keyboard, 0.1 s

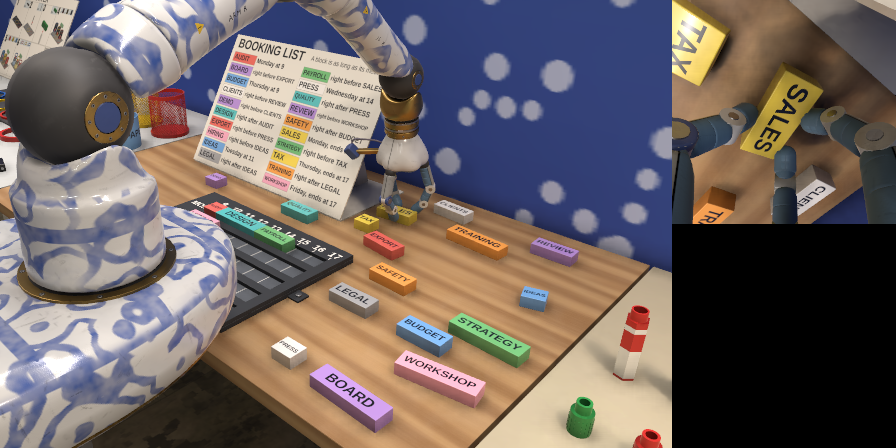R 130 490 1074, 8 99 10, 60 -13 79, 34, tips 0 -30 147, 19 12 147, -19 12 147. Base. Camera 514, 0 44 90, 100 -1 0

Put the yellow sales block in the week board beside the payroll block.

> x15
